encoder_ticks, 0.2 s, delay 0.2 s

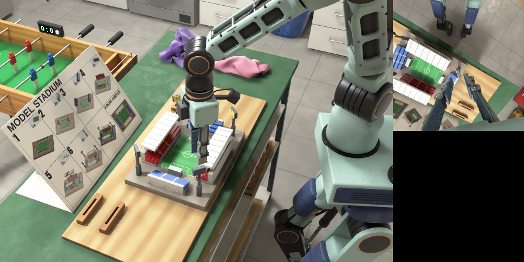R joints -46 16 -39 116 13 52 -25, 428 89 200, 0 1 -100, -43 90 1, 33. Torso joints 405. Base. Camera 379 912 1016, 5 -74 -67, -100 -7 0
1521,2229,1608,3370,2198,2637,1767,33,405,0,0,2048

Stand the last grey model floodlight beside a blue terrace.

1498,2190,1591,3339,2162,2700,1799,33,405,0,0,2048
